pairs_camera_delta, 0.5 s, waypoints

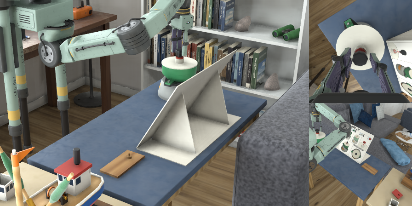R 104 -215 2066, -2 91 42, 52 36 -77, 44. Base. Camera 862, 1 -91 -42

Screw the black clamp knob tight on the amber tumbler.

position x=+0 y=+0 z=+0 rotation rx=+0.0 ry=+0.1 rz=+0.0 grip=-44 | base forward=+0 left=+0 turn_left=+0.0
